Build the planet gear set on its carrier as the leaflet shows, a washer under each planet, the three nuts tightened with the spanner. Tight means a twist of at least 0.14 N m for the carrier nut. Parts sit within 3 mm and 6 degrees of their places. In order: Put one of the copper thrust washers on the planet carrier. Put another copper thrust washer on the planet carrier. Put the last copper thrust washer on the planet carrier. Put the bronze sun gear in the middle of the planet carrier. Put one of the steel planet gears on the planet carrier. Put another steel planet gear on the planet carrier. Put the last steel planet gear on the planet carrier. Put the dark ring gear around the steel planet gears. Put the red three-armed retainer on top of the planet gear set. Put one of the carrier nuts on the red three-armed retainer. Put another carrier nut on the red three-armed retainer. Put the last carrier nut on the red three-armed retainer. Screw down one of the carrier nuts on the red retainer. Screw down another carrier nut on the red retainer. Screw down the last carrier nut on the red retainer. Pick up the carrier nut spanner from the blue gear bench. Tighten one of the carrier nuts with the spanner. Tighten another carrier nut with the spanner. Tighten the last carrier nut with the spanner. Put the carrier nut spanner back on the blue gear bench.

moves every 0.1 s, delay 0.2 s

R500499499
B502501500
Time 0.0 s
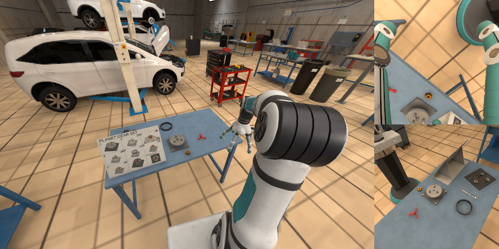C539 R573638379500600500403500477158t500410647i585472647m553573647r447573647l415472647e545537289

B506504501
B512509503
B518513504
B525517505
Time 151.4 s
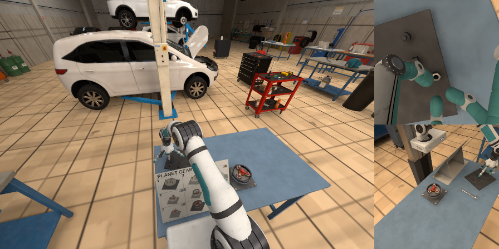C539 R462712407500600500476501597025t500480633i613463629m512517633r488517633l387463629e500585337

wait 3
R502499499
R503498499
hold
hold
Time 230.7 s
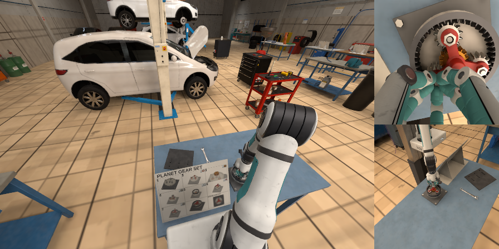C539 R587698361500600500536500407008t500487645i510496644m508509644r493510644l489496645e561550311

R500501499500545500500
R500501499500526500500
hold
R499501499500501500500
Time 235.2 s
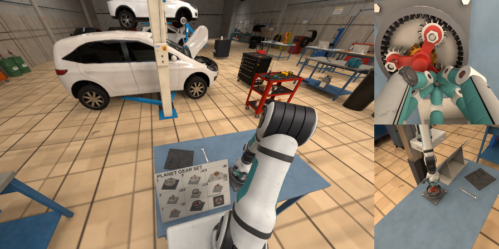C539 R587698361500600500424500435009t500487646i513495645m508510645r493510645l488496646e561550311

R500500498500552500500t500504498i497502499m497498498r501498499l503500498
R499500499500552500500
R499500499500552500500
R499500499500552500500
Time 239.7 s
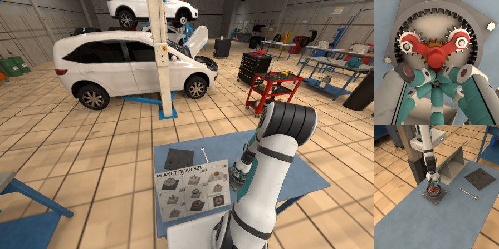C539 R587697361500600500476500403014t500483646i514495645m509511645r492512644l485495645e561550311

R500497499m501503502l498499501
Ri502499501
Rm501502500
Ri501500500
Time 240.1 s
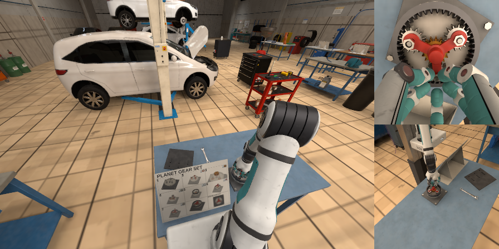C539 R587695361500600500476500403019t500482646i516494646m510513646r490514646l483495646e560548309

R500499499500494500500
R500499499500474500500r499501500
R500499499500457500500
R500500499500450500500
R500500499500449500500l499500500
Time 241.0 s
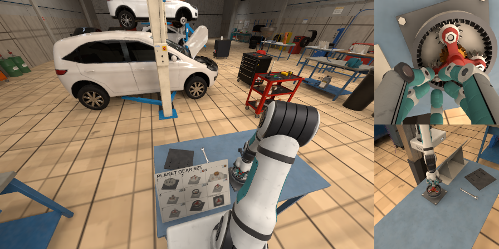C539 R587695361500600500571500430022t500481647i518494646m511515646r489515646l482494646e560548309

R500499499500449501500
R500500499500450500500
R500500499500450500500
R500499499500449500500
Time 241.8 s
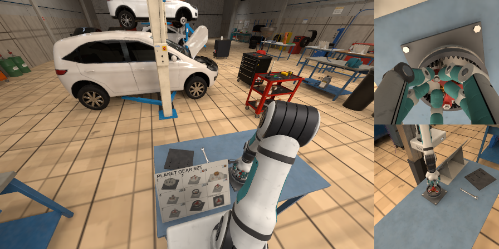C539 R587695361500600500578500562022t500481647i518494646m511515646r489516646l482494646e560548309

R500500499500449500500
R500499499500449500500
R500499499500449500500
R500499499500449500500
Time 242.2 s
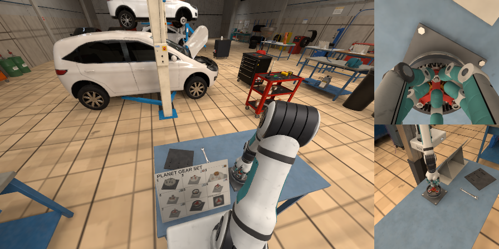C539 R587695361500600500502500600022t500481647i518494646m511515646r489515646l482494646e560548309

R499499499500449500500
R499499499500449500500
R500499499500449500500
R500499499500449500500
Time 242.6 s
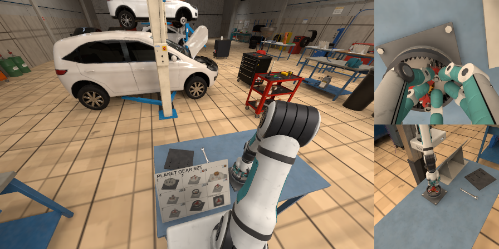C539 R587695361500600500439500579022t500481647i518494646m511515646r489515646l482494646e560548309

R500499499500449500500
R500499499500449500500
R500499500500450500500
R500500500500450500500
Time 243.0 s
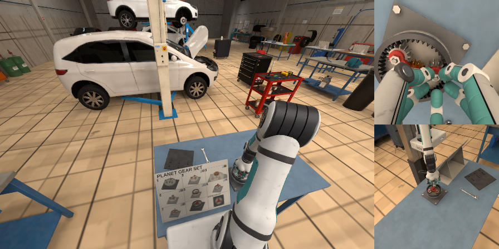C539 R587695361500600500401500513022t500481647i518494646m511515646r489515646l482494646e560548309

R500501499500453500500
R500502499500460500500
R500505499501473500500
R500508499
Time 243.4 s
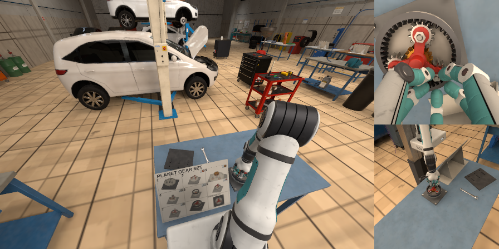C539 R587695361500600500423500437022t500481647i518494646m511515646r489515646l482494646e560549310

R500506499500498500500t500504500i497501500m498498500r502498500l503501500
Rt500504500i496501500m498497500r502497500l504501500
Rt500504500m498497500r502497500l505501500
Rt500503500i496501500m497496500r502496500l505501500
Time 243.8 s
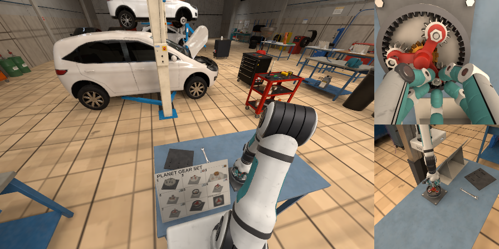C539 R587698361500600500434500424020t500484646i517494646m511515646r489515646l482495646e561550311

Rt500501500i498501499m499499499r501498499l502501499
Rt500503498i494502497m497496497r503496497l505502497
R500501499
Rt500504498i494502497r502497498l505501498
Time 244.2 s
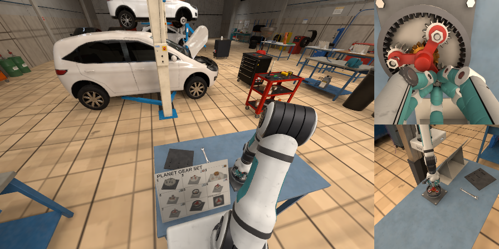C539 R587698361500600500434500425010t500487646i514495646m508511645r492511645l488496646e561550311

Rm498497499l504501498
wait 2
R499500499500514500500
R499500499500534500500
R499500499500547500500
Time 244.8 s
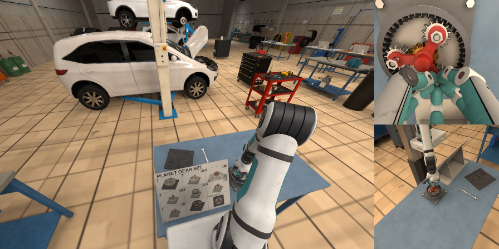C539 R587698361500600500432500426009t500488646i513495646m508511645r493510645l489497645e561550312

R500500499500551500500
R499500499500552500500
R499501499500552500500
R499501499500552500500
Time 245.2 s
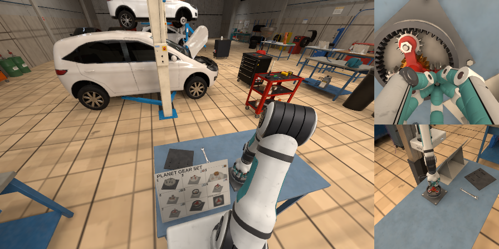C539 R587698361500600500401500486008t500489645i512495646m508510645r493510644l489497645e561550311

R499501499500552500500
R499501499500552500500
R499501499500552500500
R499501499500552500500
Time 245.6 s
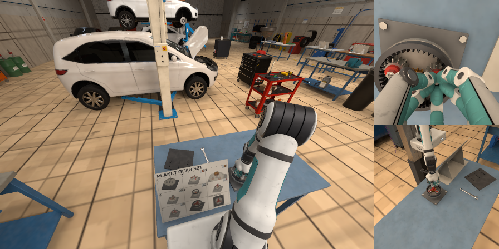C539 R587698361501600500420501560007t500489645i511495645m508509645r494510644l490497645e561550312

R499502498500552501500
R499502498501552501500
R499502499500552500500m498498498
R499501500500552500500
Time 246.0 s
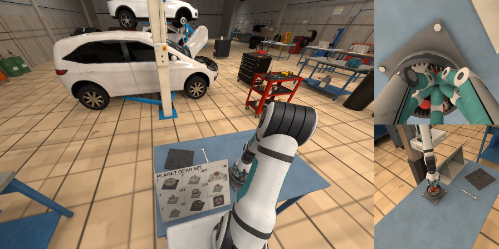C539 R587698361500600500485500599007t500489645i511496645m507510645r494510644l490497645e561550311

R499501500500551500500
R499502499500551500500
R499502499500552500500
R499502500500552500500
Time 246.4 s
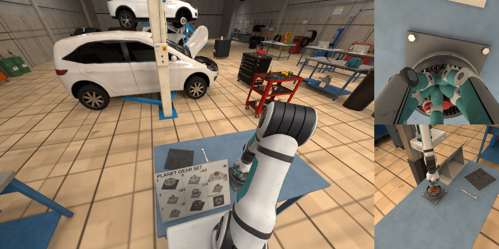C539 R587698361500600500559500581007t500490645i511496645m507510645r494510644l490497645e561550311

R499502499500552500500
R500502499501552500500
R500502499501552500500
R500502499500552501500
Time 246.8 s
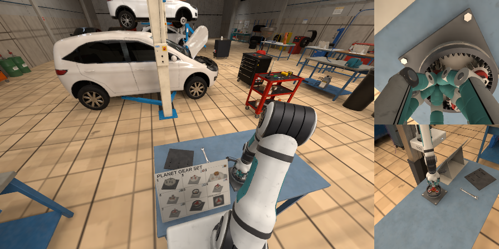C539 R587698361500600499599500516006t500490645i511496645m507509644r494510644l490498644e561550312

R500502500500552501500
R500502499500552500500m498498499
R500501499500551500500
R500501499500551500500
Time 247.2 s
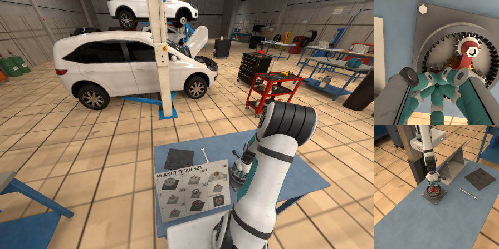C539 R587698361500600500576500435007t500489645i511496645m508509644r494509644l489498645e561550311

R500501499500552500500i497502498
R500501499500552500500
R500501499500551500500
R499501499500537500500
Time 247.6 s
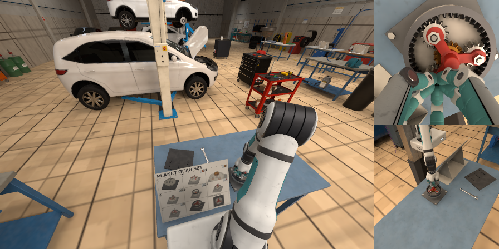C539 R587698361500600500518500402007t500489645i511496645m508509645r494510644l489497645e561550311

R499501499500516500500
hold
hold
Rt500501499i498501499m499499499l502500499
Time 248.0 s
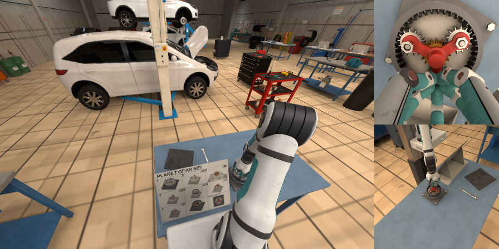C539 R587698361500600500476500403007t500489645i511496645m508509645r494510644l489497645e561550311

Rt500501500i499500500m499500500r500499500l501500500
Rt500499500i501500500m500501500r500501500l499500500
Ri501500500r499501500
Rt500499500i501500500m501501500l499500500
Rt500499500i501500500m501501500r499501500l499499500
Rt500497500i503499500m502503500r498502500l497499500
Rt500497500i503499500m502503500r499501500
Ri503499500m501502500
Rt500499500i501500500m500499500
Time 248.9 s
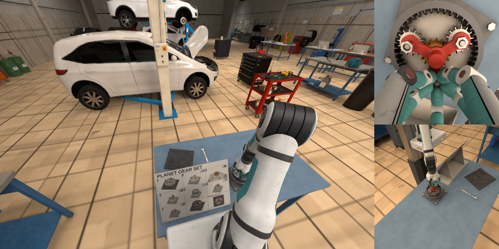C539 R587698361500600500476500403013t500486646i514495645m509512645r492512644l486496645e561550311

R500498499
R500494499
R500492499t500498501m500501501r499501501l499499501
R500492499i501500501m501502502r498502502l498499501
R500494499t500498501i502500501m501503501l498499501
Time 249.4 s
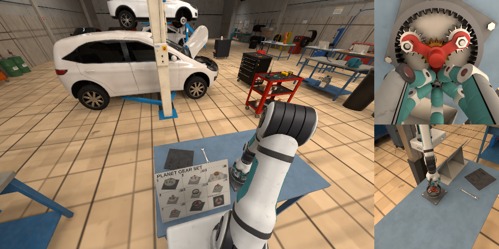C539 R587697361500600500476500403015t500484645i516494645m510512645r492512644l485496645e560549310

Rm501502501r498502501l498499501
Rt500499500
Rt500499500
Rm500501500
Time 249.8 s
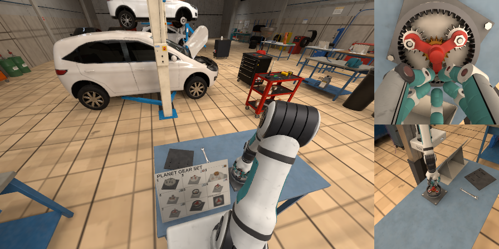C539 R587695361500600500476500403020t500482646i517494646m511514646r490514646l483495646e560548309

R500499499500494500500
R500499499500475500500
R500499499500457500500
R500500499500450500500
R500500499500449500500
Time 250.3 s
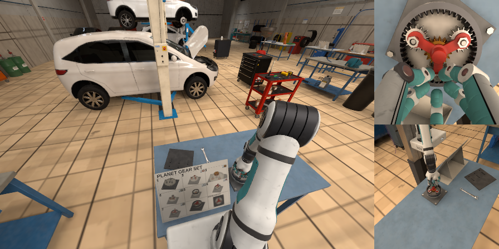C539 R587695361500600500501500400021t500481646i517494646m511515646r489515646l483494647e560548309

R500500499500449500500
R500499499500449500500
R500499499500449500500
R500499499500449500500
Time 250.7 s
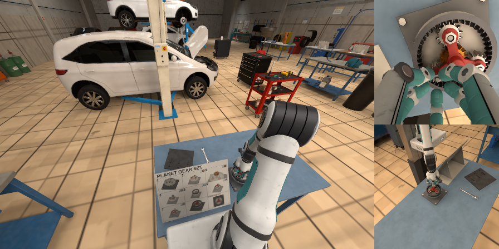C539 R587695361500600500571500430021t500481646i517494646m511515646r489515646l483494647e560549309

R500499499500449500500
R500499499500449501500
R500499499500449501500
R500499499500449500500
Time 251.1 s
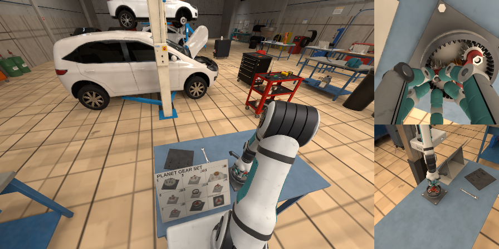C539 R587695361500600500599500490021t500481646i517494646m511515646r489515646l483494647e560548309

R500499499500449500500
R500500499500449500500
R500500499500450500500
R500499499500450500500
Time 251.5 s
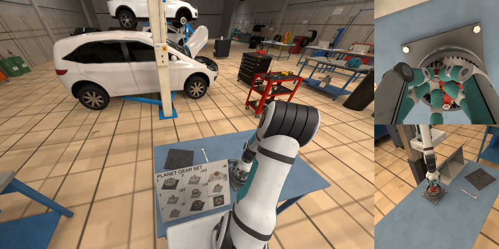C539 R587695361500600499571500570021t500481646i517494646m511515646r489515646l483494647e560548309

R500499499500449500500
R500500499500449500500
R500500499500449500500
R500499499500449500500
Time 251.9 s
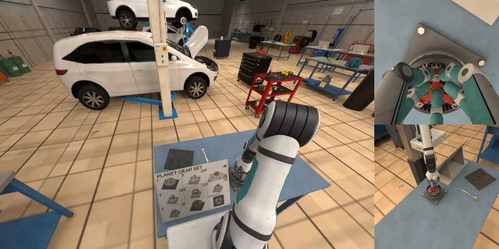C539 R587695361500600500512500599021t500481646i517494646m511515646r489515646l483494647e560548309

R500499499500449500500
R499499499500449500500
R500499499500449500500
R500499499500449500500
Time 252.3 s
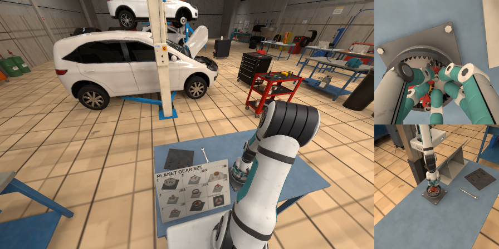C539 R587695361500600500439500579021t500481646i517494646m511515646r489515646l483494647e560548309

R500499499500449500500
R500499499500449500500
R500500499500449500500
R500500499500449500500
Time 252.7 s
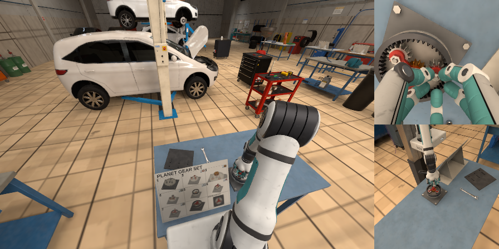C539 R587695361500600500400500504021t500481646i517494646m511515646r489515646l483494647e560548309

R500501499500454500500
R500502499500461500500
R500505499500473500500
R500508499501488500500l501500500
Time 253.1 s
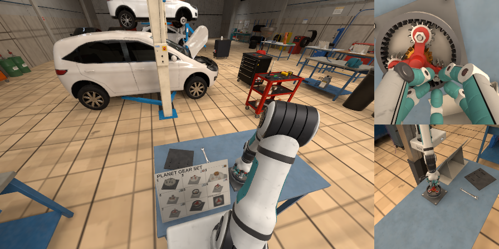C539 R587695361500600500422500437021t500481646i517494646m511515646r489515646l483494647e560549310

R500507499t500504500i497501500m498497500r502497500l504501500
Ri496501500m497496500l505502500
Rt500503501m497496500r503496500l505502500
Rt500499500i499500499m499499499r501499499l502501499
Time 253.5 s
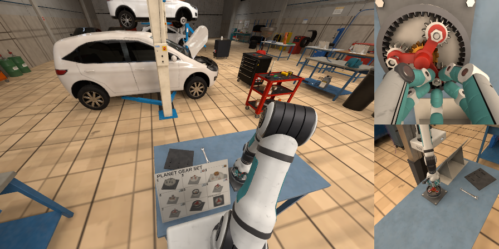C539 R587698361500600501435501424019t500484646i517495646m511515647r489515646l484495647e561550311

Rt500503498i495502497m497495496r503495497l506502496
Rr503496497
Rm497496498
hold
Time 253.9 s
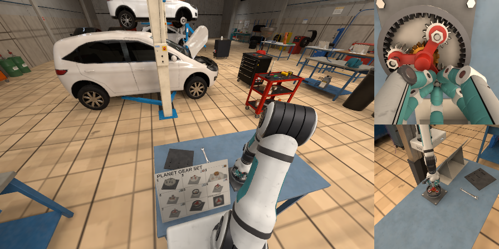C539 R587698361500600501435501424011t500487645i513496645m508511645r492511645l489496646e561550311

hold
R500500499500522500500
R500500499500543500500
R500500499500550500500
R500500499500552501500
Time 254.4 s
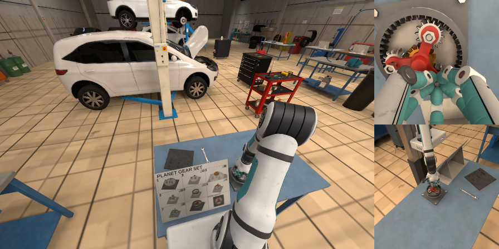C539 R587698361500600501419501441010t500487645i512495645m508510645r493510645l489497645e561550311

R499500499500552501500
R500500499500552500500l504499499
R500500499500551500500
R500500499500551500500
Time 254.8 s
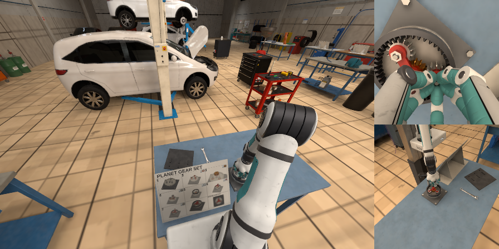C539 R587698361500600500401500514009t500487645i512496645m508510645r493510645l489497645e561550311

R500501499500552500500
R499501499500552500500
R499501499500552500500
R499501498500552501500
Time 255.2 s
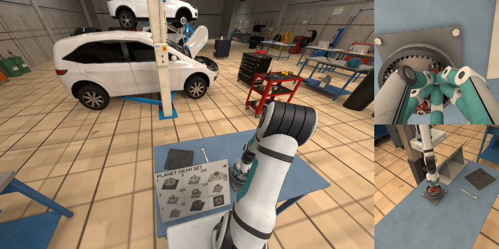C539 R587698361501600500447500585008t500487645i511496644m507509645r494510644l490497645e561550311

R499501498500551501500
R499502499500551500500
R499502499500552500500l504501498
R499501499500552501500
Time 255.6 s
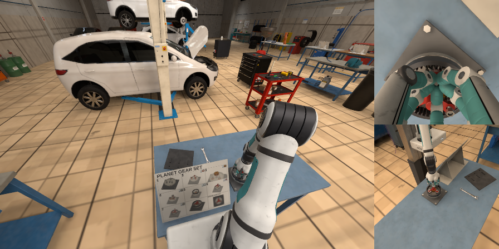C539 R587698361500600500522500598007t500488645i511496644m507509645r494509644l489497645e561550311

R499502499500552501500
R499502499500552500500
R499501499500551500500
R499501499500551500500
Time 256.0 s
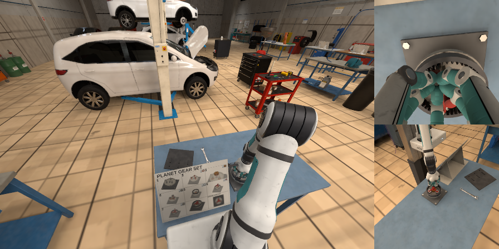C539 R587698361500600500579500562008t500488645i511496644m507509645r494510644l489497645e561550311

R499501500500552500500
R499501500500552500500
R500502499500551500500
R500502499500551500500
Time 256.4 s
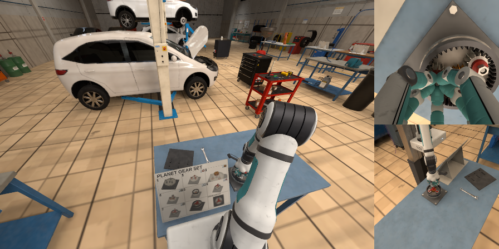C539 R587698361500600500598500479008t500488645i511496644m508509645r494510644l490497645e561550311

R499502499501552500500
R499501499501552500500
R500501499500552500500
R500501499500552500500
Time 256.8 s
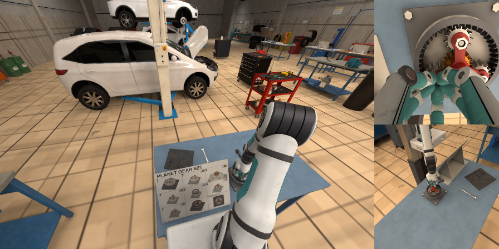C539 R587698361500600500555500417008t500488645i511496644m508509645r494510644l490497645e561550311

R500501499500551500500
R500501499500546500500
R499501499500528500500
R499501499500510500500
